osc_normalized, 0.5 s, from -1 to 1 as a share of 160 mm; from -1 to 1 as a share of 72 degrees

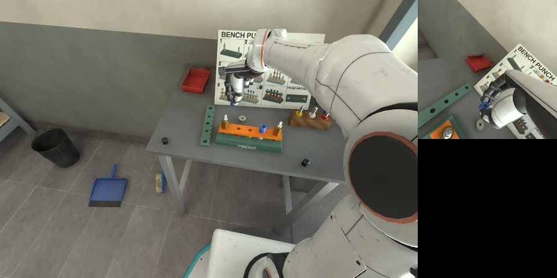R 617 189 111, 0 0 -100, 92 40 0, 11, tips 22 49 176, 33 83 178, 9 81 177, -14 58 81, -30 59 73. Base. Camera 16 172 597, 62 12 -78, 19 -98 0

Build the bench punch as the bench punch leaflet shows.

[-0.457, -0.348, 0.137, 0.004, -0.004, -0.019, 1.00, 0.000, 0.000, 0.000, 0.000, 0.000, 0.000, 0.000, 0.000, 0.000, -0.002, 0.018, -0.007, -0.003, 0.005, -0.007, 0.000, 0.000, 0.000]
